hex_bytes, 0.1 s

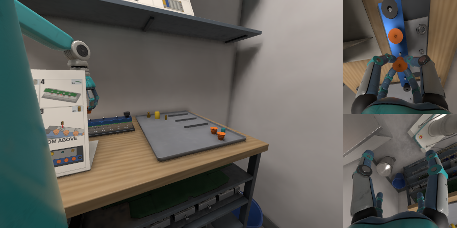R 400 75 7, 0 100 0, -64 0 77, 126, tips 0 -73 123, 72 0 123, 0 72 123, -72 0 123. L -353 113 533, 2 100 1, -85 1 53, 27, tips 0 20 123, 20 0 123, 0 -20 122, -20 0 123. Base. Head 50 15. Camera 1118, 0 26 97, 100 0 0

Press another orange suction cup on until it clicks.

800800800800800800000800800800800800800800800800800800800800800800800800800E838008008007FD80D7FD8008008007ED80D80F800800800800800
